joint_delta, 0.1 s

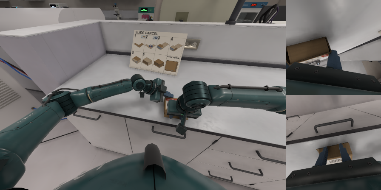R joints 86 42 -90 132 68 -91 94, 381 -126 929, 32 -2 -95, 8 100 0, 36. L joints 68 22 -77 93 79 -38 -47, 501 -113 947, 22 -82 -53, 87 -9 49, 0. Torso joints 368. Base. Camera 112 7 1302, 73 6 -68, 8 -100 0

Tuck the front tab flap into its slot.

R495500503491519501493500 L499498497499505494495501 B500500500
